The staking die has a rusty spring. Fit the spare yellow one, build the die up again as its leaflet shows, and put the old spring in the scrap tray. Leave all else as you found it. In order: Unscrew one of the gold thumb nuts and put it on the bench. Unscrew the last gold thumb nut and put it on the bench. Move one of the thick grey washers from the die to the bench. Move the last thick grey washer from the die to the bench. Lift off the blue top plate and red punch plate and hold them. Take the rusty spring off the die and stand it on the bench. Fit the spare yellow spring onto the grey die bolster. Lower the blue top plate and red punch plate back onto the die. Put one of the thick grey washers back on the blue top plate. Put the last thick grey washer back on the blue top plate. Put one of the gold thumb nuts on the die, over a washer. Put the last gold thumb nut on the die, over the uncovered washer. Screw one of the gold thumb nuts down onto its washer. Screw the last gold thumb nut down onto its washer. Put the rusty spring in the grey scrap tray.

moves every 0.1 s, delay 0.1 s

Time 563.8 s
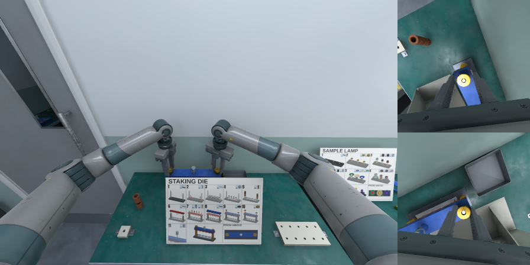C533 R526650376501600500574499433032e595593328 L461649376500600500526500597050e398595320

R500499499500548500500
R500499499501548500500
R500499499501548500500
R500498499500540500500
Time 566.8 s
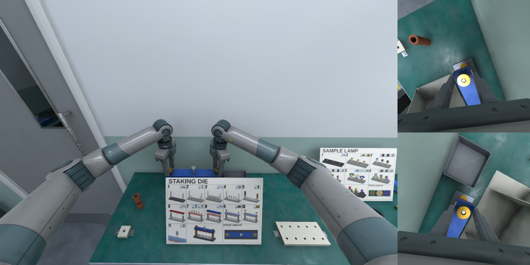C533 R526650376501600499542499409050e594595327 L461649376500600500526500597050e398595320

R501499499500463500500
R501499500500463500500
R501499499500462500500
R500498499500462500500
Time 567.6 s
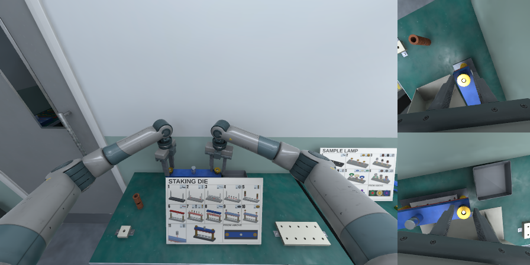C533 R526650376502600500596498474050e595590328 L461649376500600500526500597050e398595320

R500499498500462501500
R500499499500462500500
R500499499500463500500
R500499499500463500500
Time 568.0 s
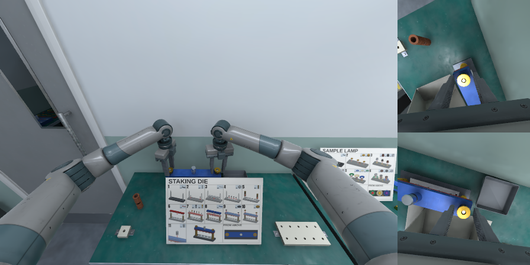C533 R526650376501600501598499520050e596588329 L461649376500600500526500597050e398595320

R500499499500463500500
R501499498500462500500
R501499499500462500500
R500498499500463500500
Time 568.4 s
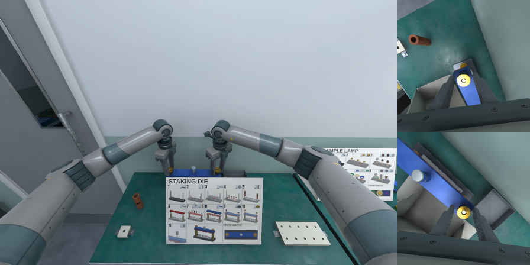C533 R526650376501600501575498566050e597585329 L461649376500600500526500597050e398595320

R500499499500463500500
R500499499500463500500
R500499499500462500500
R500499499500462500500
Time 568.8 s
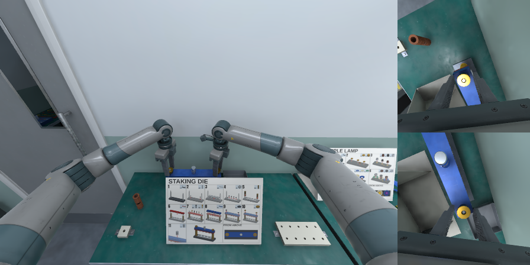C533 R526650376501600501543498590050e598584329 L461649376500600500526500597050e398595320

R500499499500469500500
R500499499500482500500
hold
hold
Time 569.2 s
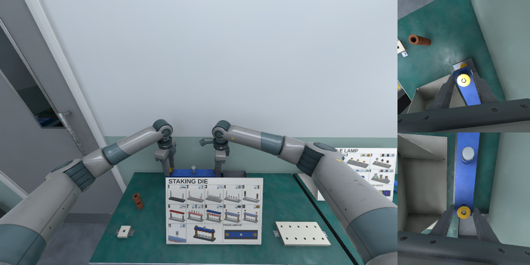C533 R526650376500600502506498600050e598582330 L461649376500600500526500597050e398595320

hold
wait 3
R499499499500500500495
hold
R500499499500500500495
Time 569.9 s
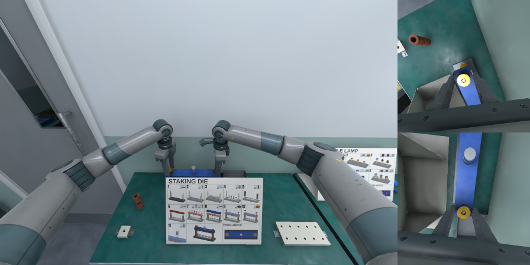C533 R526650376500600501505499600045e598582330 L461649376500600500526500597050e398595320

hold
R501499499500500500495
hold
R500499499500500500495
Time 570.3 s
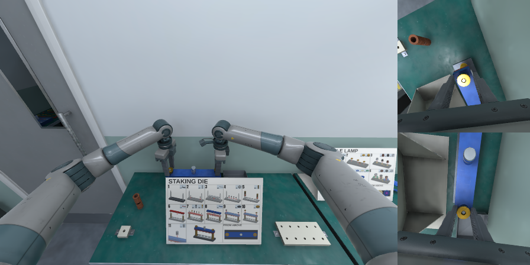C533 R526650376500600501505499600035e598582330 L461649376500600500526500597050e398595320

hold
R500498499500500500495
hold
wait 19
R500498499500509500500
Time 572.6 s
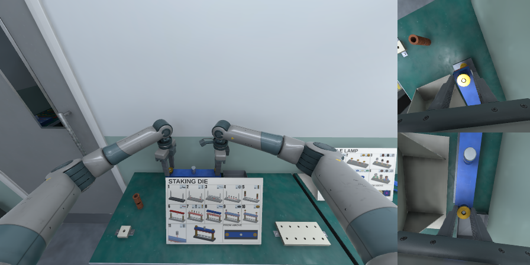C533 R526650376500600501505499600032e598582330 L461649376500600500526500597050e398595320

R500499499501525500500
R500499499501539500500
R500499499501546500500
R500499499501548500500
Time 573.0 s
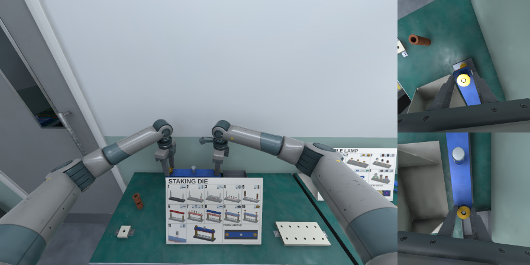C533 R526650376501600501536499593032e597584329 L461649376500600500526500597050e398595320

R500499499501548500500
R500499499501548500500
R500499499501549500500
R500499499501549500500
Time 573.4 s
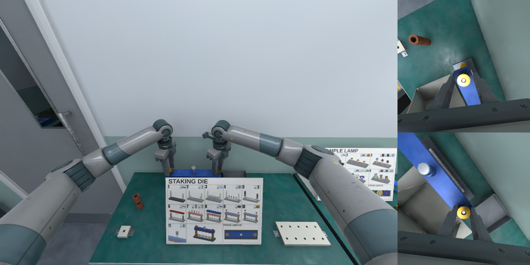C533 R526650376501600501577499563032e597585329 L461649376500600500526500597050e398595320

R500499499501549500500
R500499499501548500500
R500499499500548500500
R500499499500548500500
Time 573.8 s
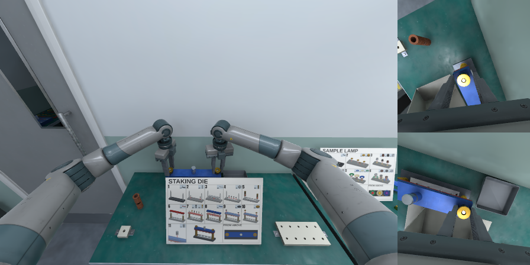C533 R526650376501600500600499508032e596588329 L461649376500600500526500597050e398595320

R500499499500548500500
R500499499500549500500
R500499499500549500500
R500499499500549500500
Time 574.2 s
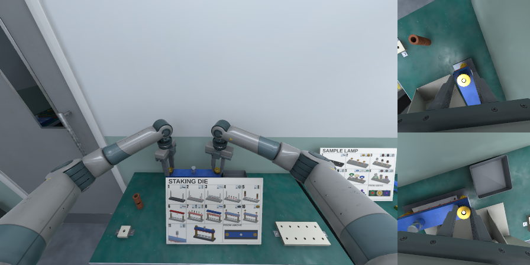C533 R526650376501600499583499444032e595592328 L461649376500600500526500597050e398595320

R500499499500548500500
R500499499500548500500
R500499499500548500500
R500499499500549500500
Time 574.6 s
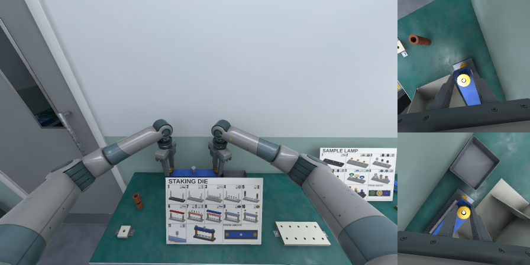C533 R526650376500600499537499407032e594595327 L461649376500600500526500597050e398595320

R500499499500540500500
R500498499500524500500
hold
hold
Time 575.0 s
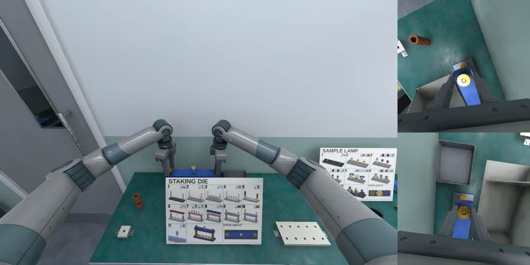C533 R526650376500600499496499400032e593598327 L461649376500600500526500597050e398595320

hold
hold
R500499499500500500518
hold
hold
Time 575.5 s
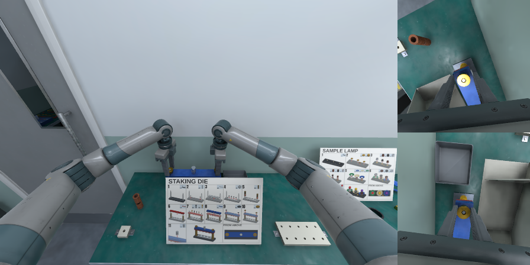C533 R526650376500600499495499400051e593597327 L461649376500600500526500597050e398595320

hold
hold
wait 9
R500499498500493500500
R501499498500481500500
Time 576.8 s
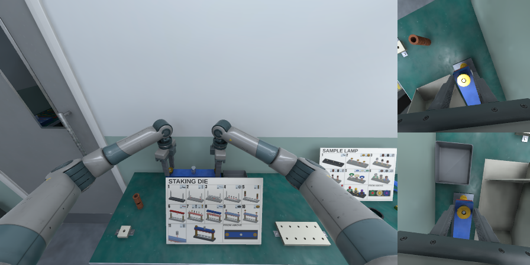C533 R526650376500600499495499400050e593598327 L461649376500600500526500597050e398595320

R501499499500470500500
R501499499500464500500
R500499499500463500500
R500498499500462500500
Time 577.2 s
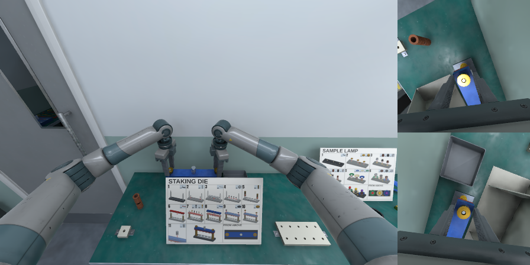C533 R526650376501600499531499405050e594595327 L461649376500600500526500597050e398595320

R500498499500462500500
R501499499500463500500
R501499499500463500500
R501499499500463500500
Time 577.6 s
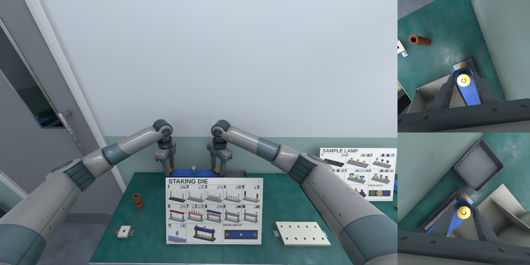C533 R526650376501600499570498429050e595592328 L461649376500600500526500597050e398595320

R500499499500462500500
R500499498500462500500
R500498499500463500500
R500498499500463500500
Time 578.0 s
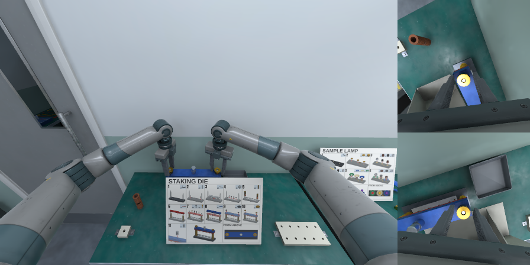C533 R526650376502600499593498463050e595590328 L461649376500600500526500597050e398595320

R500499499500463500500
R500499499500462500500
R500499499500462500500
R500499499500463501500
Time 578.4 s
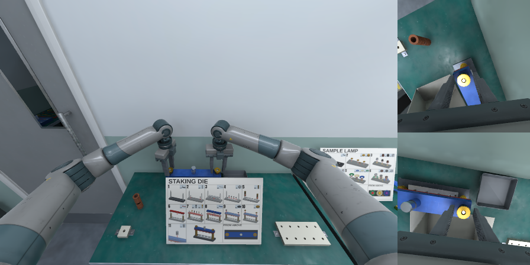C533 R526650376502600500599498514050e596587329 L461649376500600500526500597050e398595320

R500499499500463501500
R500499499500463500500
R500499499500462500500
R500499499500462500500
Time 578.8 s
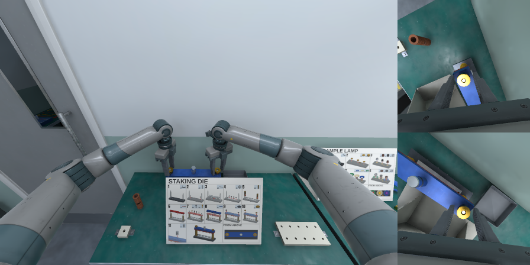C533 R526650376501600501586498552050e597586329 L461649376500600500526500597050e398595320

R500499499500463500500
R500499499500463500500
R500498499500463500500
R500499499500462500500
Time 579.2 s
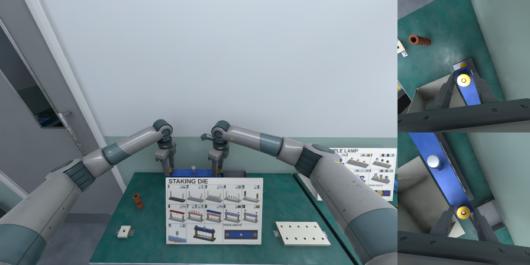C533 R526650376501600501553498585050e597584329 L461649376500600500526500597050e398595320

R500499498500462500500
R500499499500469500500
R500498499500482500500
hold
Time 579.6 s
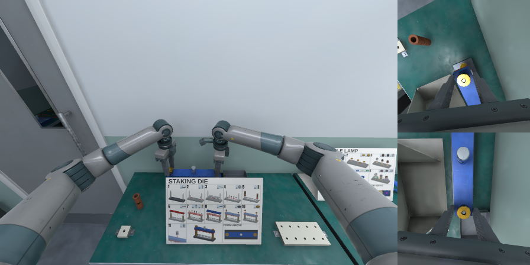C533 R526650376500600502511498599050e598582330 L461649376500600500526500597050e398595320

R500499499
hold
hold
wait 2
R501499499500500500495
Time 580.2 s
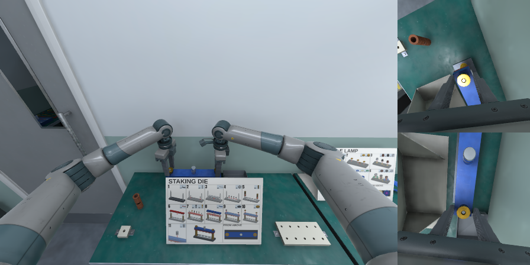C533 R526650376500600502505498600050e598582330 L461649376500600500526500597050e398595320

hold
R501499499500500500495
hold
R500499499500500500495
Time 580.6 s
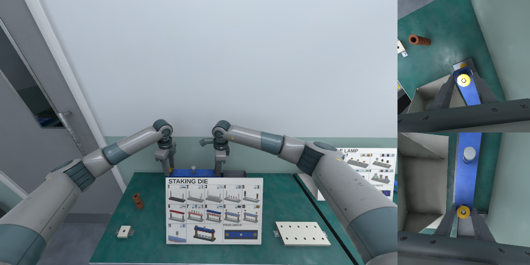C533 R526650376500600501505498600040e598582330 L461649376500600500526500597050e398595320

hold
R500499499500500500495
hold
R500499500501500500495
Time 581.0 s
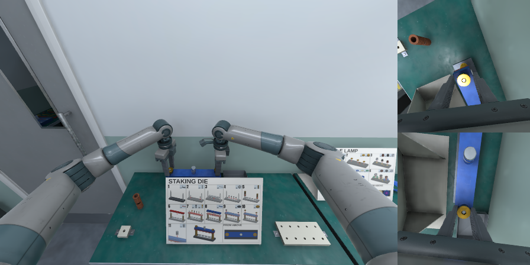C533 R526650376500600501505499600033e598582330 L461649376500600500526500597050e398595320

hold
R500499499
R500499499500500500500
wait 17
R500499499500509500500
R500499499500525500500
R500499499500539500500
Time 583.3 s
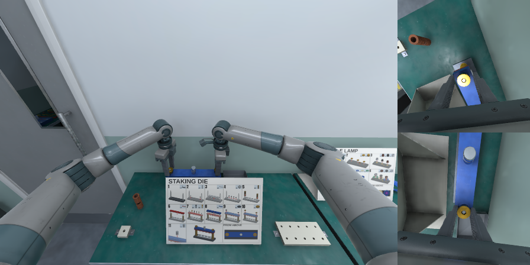C533 R526650376500600501511499599032e598582330 L461649376500600500526500597050e398595320

R500499498500546500500
R500499498500548500500
R500499498500548500500
R500499498500548500500
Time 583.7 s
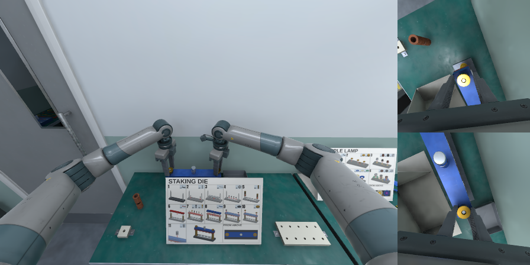C533 R526650376501600501556499583032e597584329 L461650376500600500526500597050e398595320

R500499499500549500500
R500499499500549500500
R500499499500549501500
R500499499501548500500
